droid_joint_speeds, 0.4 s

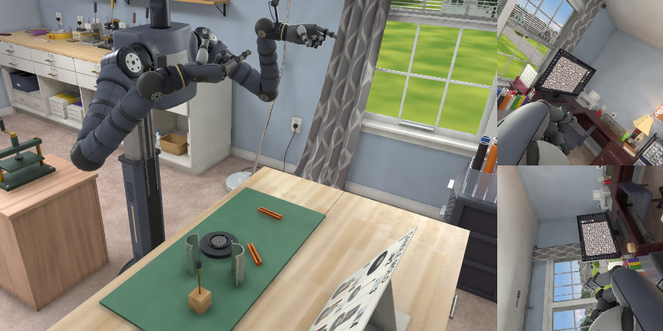R joints 21 51 14 117 -64 42 -79, 488 -266 601, 7 79 62, 91 20 -37, 72, tips 15 -12 123, 15 105 124, 6 44 75, -10 40 66, -21 39 60. L joints 50 21 -17 130 -1 -95 101, 583 198 550, 86 -46 -23, -50 -85 -15, 72, tips 15 12 123, 15 -105 124, 6 -44 75, -10 -40 66, -21 -39 60. Torso joints 872. Base. Camera 1048 -1184 814, -41 78 -47, 88 48 3

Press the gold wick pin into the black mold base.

[0.02, 0.46, -0.70, -0.05, 1.14, -1.16, 1.18, 0.25, 0.000, 0.000, 0.000, 0.000, 0.000, 0.000, 0.000, 0.000, 0.000, 0.000, 0.000, 0.000, 0.000, 0.000, 0.000, 0.00, 0.00, 0.00, 0.00, 0.00, 0.00, 0.00, 0.25, 0.000, 0.000, 0.000, 0.000, 0.000, 0.000, 0.000, 0.000, 0.000, 0.000, 0.000, 0.000, 0.000, 0.000, 0.000, 0.000, 0.000, 0.000, 0.000]
